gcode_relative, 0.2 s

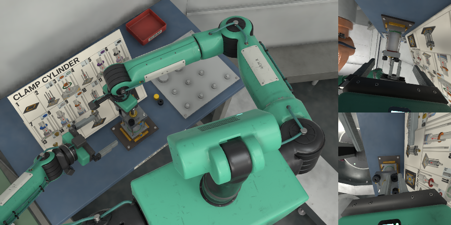R 501 48 149, 0 0 -100, 94 33 0, 19. L 463 135 138, 26 -94 -21, 96 26 0, 110. Base. Camera -90 230 1436, 36 -22 -91, -46 -89 4

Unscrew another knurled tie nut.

T1 G91 G1 X-0.1 Y-0.1 Z-0.9 A-0.1 B0.2 C0.6 S34.3
